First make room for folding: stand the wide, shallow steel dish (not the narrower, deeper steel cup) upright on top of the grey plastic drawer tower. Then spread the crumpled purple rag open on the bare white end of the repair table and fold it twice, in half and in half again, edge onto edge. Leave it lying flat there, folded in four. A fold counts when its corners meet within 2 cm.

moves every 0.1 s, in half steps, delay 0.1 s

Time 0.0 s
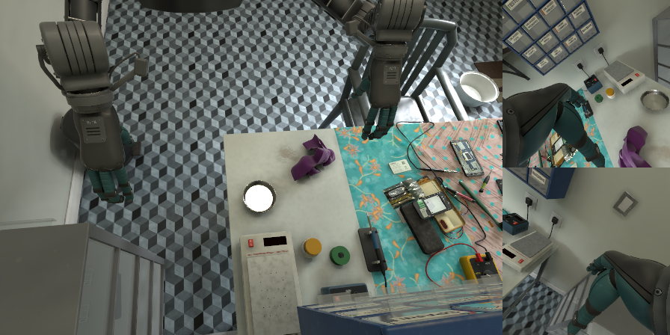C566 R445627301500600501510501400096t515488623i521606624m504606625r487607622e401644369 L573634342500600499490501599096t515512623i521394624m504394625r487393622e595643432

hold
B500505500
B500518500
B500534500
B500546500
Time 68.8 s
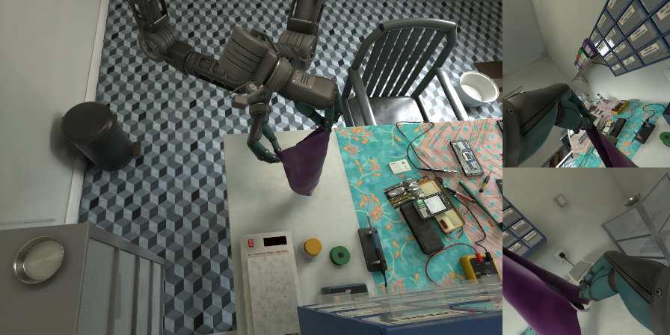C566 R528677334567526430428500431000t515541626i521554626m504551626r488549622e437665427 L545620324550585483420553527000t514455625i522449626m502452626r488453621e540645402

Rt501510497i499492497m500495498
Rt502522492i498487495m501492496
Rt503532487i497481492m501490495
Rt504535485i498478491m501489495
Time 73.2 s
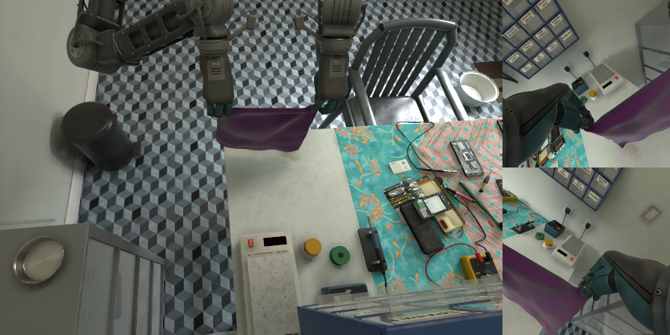C566 R491640345500600500509500400000t515547625i523554627m502547626r488547621e409635384 L549639351499600500490500600000t512452624i522451625m501449627r488453621e574659427

hold
hold
hold
hold
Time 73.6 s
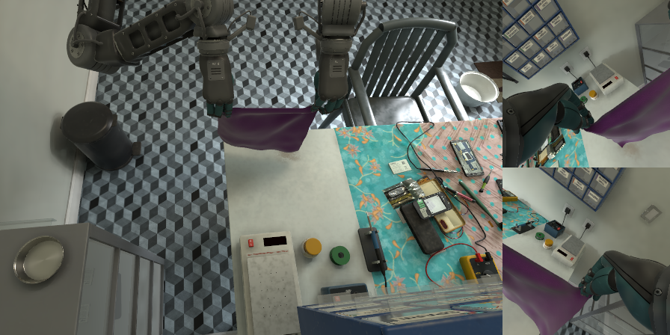C566 R491640345500600500509500400000t515547625i523554627m502547626r488547621e409635384 L549639351499600500490500600000t512452624i522451625m501449627r488453621e574659427

hold
hold
hold
hold
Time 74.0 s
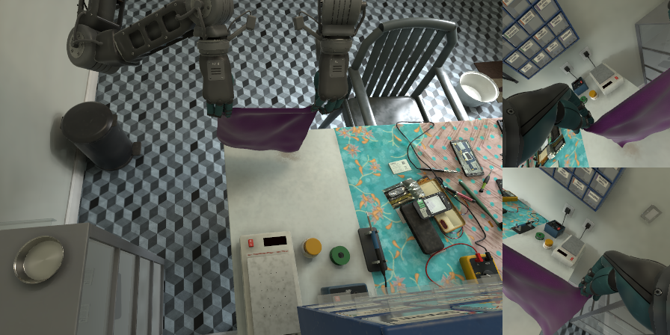C566 R491640345500600500509500400000t515547625i523554627m502547626r488547621e409635384 L549639351499600500490500600000t512452624i522451625m501449627r488453621e574659427

hold
hold
hold
hold
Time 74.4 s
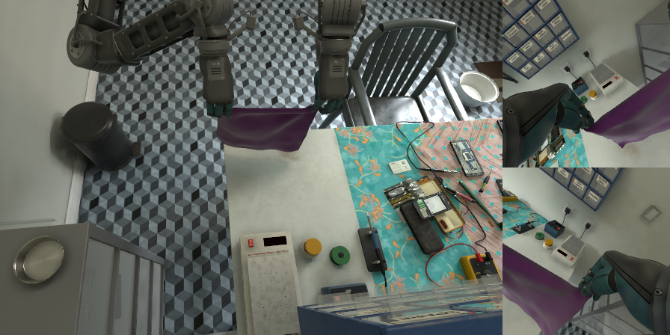C566 R491640345500600500509500400000t515547625i523554627m502547626r488547621e409635384 L549639351499600500490500600000t512452624i522451625m501449627r488453621e574659427

hold
hold
hold
hold
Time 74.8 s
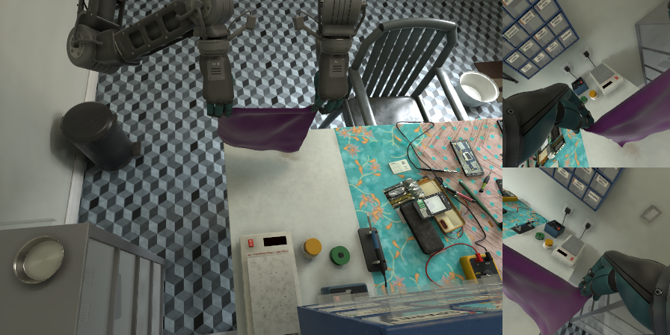C566 R491640345500600500509500400000t515547625i523554627m502547626r488547621e409635384 L549639351499600500490500600000t512452624i522451625m501449627r488453621e574659427

hold
hold
hold
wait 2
R498502514504500501500 L500500514504500499500
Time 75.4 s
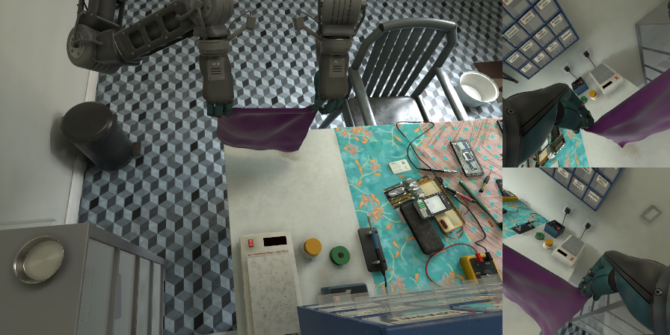C566 R491640345500600500509500400000t515547625i523554627m502547626r488547621e409635384 L549639351499600500490500600000t512452624i522451625m501449627r488453621e574659427

R497504530508500501500 L496498526506500499500e545486500
R498506536510500502500 L496500534508500501500e610458497
R500506535510500502500e498500500 L502502537512500502500e616448496
R498504534510500500500e491490494 L504502537512500502500e586452497
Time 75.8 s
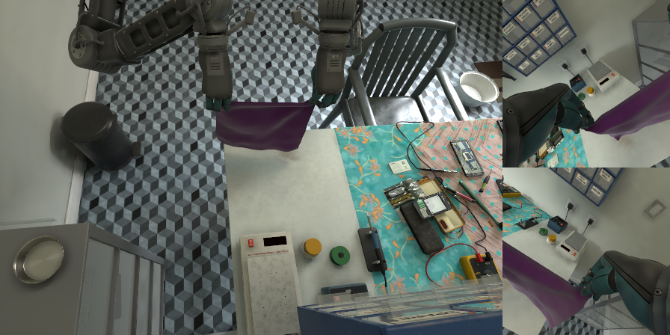C566 R490641352500600505509505401000t515547625i523554627m502547626r488547621e410636385 L548639357499600505491495599000t512452624i522451625m501449627r488453621e585655427

R492506535512500502500e485484491 L496502536512500502500e571454498
R492516543520500503500e481478491 L494510544518500501500e573444499
R497530542524500502500e477476490 L499522542524498502500e567442498
R499544506522500502500e473472491 L503540507524498502500e552452495
